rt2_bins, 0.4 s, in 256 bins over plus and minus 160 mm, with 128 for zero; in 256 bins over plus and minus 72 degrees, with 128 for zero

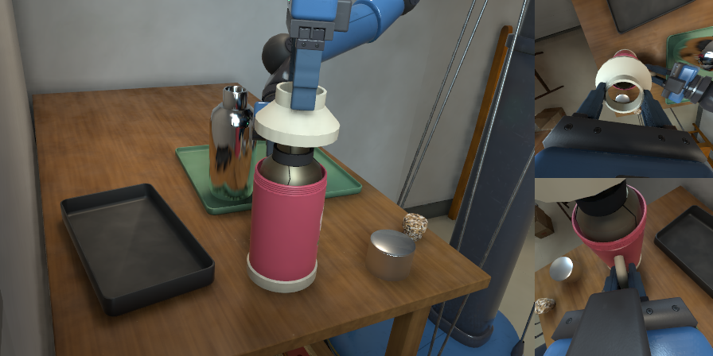R 568 -49 120, 41 59 -70, 82 -57 0, 18. L 607 19 287, 1 1 -100, -59 -81 -1, 62. Base. Camera 1001 454 461, -56 -69 -46, -80 60 7

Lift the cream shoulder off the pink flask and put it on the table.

0 128 128 128 128 128 128 254 89 153 148 124 116 123 113 128 128 128
